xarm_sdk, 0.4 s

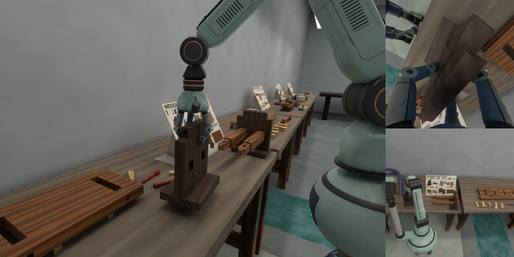R 412 159 203, 1 0 -100, 99 12 1, 20, tips 0 -29 147, 7 10 141, -6 10 141. Base. Camera 82 691 399, 51 -83 -25, -85 -53 4
arm.set_servo_cartesian([412.2, 159.1, 202.7, 179.6, 0.1, 97.1])
arm.set_gripper_position(118)
arm.move_thumb(0.0, -29.4, 146.7)
arm.move_index(6.8, 10.1, 141.2)
arm.move_middle(-6.5, 10.2, 141.1)
base.move(0.0, 0.0, 0.0)

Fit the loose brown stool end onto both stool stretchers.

arm.set_servo_cartesian([411.9, 159.2, 214.2, 179.8, 0.1, 97.1])
arm.set_gripper_position(29)
arm.move_thumb(0.0, 5.6, 127.7)
arm.move_index(4.8, -13.0, 133.2)
arm.move_middle(-5.0, -12.9, 132.6)
base.move(0.1, 0.1, 0.0)
